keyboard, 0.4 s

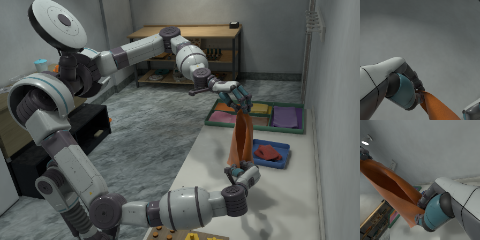R 178 793 1110, -28 24 93, 96 0 29, 4, tips 22 48 152, 30 72 154, 6 73 154. L 211 576 1180, 49 70 -52, -48 71 51, 0, tips 20 -52 151, 29 -69 154, 6 -68 153. Base. Camera 1024, -3 45 89, 100 7 0

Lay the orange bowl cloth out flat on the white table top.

R> x4 thumb 1 15 -5 index 0 -9 -3 middle 0 -7 -2
